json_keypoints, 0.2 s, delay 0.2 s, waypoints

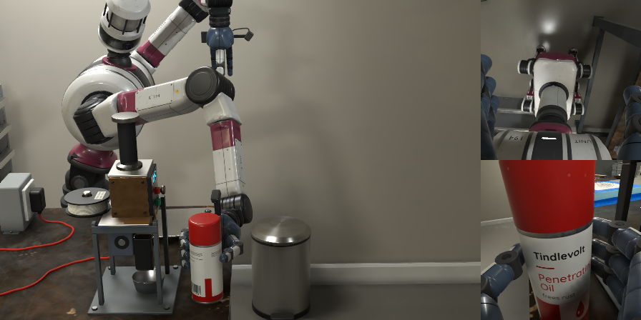R 452 -776 93, -23 -97 0, -97 23 0, 59, tips 0 -42 145, 23 35 147, 0 35 147, -23 35 147. L 460 -13 292, 0 0 -100, 0 -100 0, 126, tips 0 76 145, 23 -74 147, 0 -74 147, -23 -74 147. Camera 564 -2130 761, -2 95 -33, 100 2 -2
{"right": {"points": [479.1, -658.8, 92.8, 490.4, -784.6, 92.6, 413.8, -766.9, 92.7], "thumb": [0.0, -41.6, 144.9], "index": [23.0, 34.7, 146.5], "middle": [0.0, 34.7, 146.5], "ring": [-23.0, 34.7, 146.5]}, "left": {"points": [459.9, -13.2, 411.6, 460.0, -86.2, 291.5, 459.9, 59.9, 291.6], "thumb": [0.0, 75.7, 144.9], "index": [23.0, -74.1, 146.5], "middle": [0.0, -74.1, 146.5], "ring": [-23.0, -74.1, 146.5]}}

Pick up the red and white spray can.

{"right": {"points": [484.7, -655.7, 129.7, 488.7, -779.8, 129.6, 426.5, -765.4, 129.6], "thumb": [0.0, -14.7, 139.0], "index": [23.0, 19.2, 143.7], "middle": [0.0, 19.2, 143.7], "ring": [-23.0, 19.2, 143.7]}, "left": {"points": [460.1, -13.1, 411.6, 460.1, -86.2, 291.5, 460.0, 59.9, 291.6]}}
